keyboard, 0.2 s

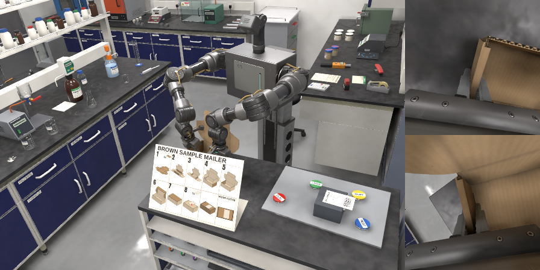R -133 1078 1522, 21 94 28, 68 6 -73, 12. L 1 1076 1357, 3 100 -3, -68 4 73, 10. Base. Camera 1995, -5 54 84, 100 9 0

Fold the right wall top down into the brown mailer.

R> f2 x3 L> a1 f2 x2
